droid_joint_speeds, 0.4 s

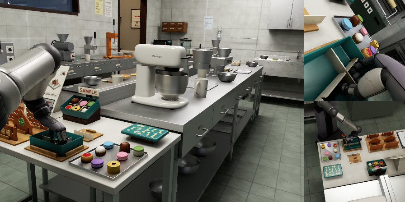R joints 109 10 35 73 114 87 -24, 516 -157 23, -3 -1 -100, -38 -92 2, 22, tips 13 22 104, 18 58 106, 3 56 105, -10 54 102. Torso joints 789. Base. Camera -407 -485 441, 97 -2 -25, -1 -100 4

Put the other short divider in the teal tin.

[0.14, 0.02, 0.02, 0.06, 0.05, 0.08, -0.03, 0.73, 0.000, 0.000, 0.000, 0.000, 0.000, 0.000, 0.000, 0.000, 0.000, 0.000, 0.000, 0.000, 0.003, 0.000, 0.000, 0.000]
